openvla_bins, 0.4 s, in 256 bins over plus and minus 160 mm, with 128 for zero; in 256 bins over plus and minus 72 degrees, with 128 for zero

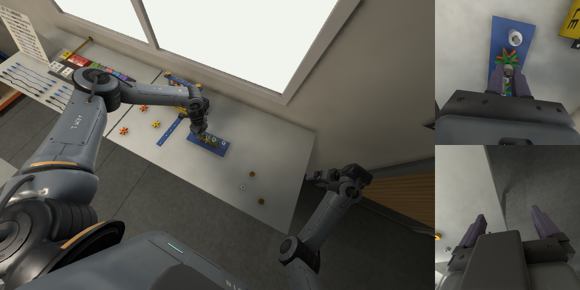R 510 187 729, 0 36 93, 89 43 -17, 94. L -97 -74 833, 0 36 93, 45 -83 33, 21. Base. Head 28 69. Camera 849, 0 -36 -93

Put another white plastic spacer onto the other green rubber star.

128 128 128 128 128 128 255 129 133 140 128 128 128 93 128 128 128 128 128
